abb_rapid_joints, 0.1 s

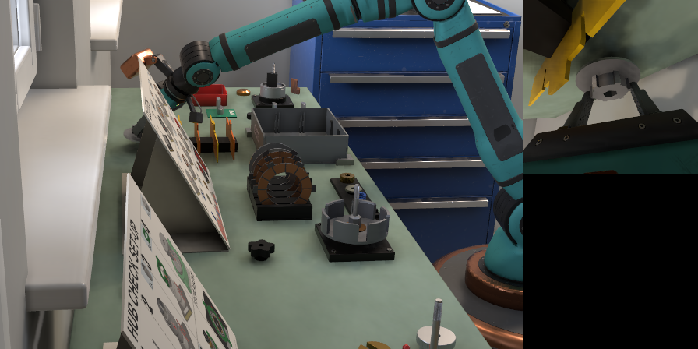R joints -6 23 91 -32 32 47, 994 39 57, 62 -21 -76, 32 95 0, 65. Base. Camera 532 2014 676, 8 -94 -34, -99 -10 3
MoveAbsJ [-6.3,23.0,90.6,-31.9,32.0,47.3], vmax, fine, tool0;
g_MoveTo 64.7;
Set_base [0.0,0.0,0.0];

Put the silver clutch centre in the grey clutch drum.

MoveAbsJ [-9.4,19.5,92.6,-41.5,31.3,57.1], vmax, fine, tool0;
g_MoveTo 54.7;
Set_base [-0.1,-0.2,0.0];
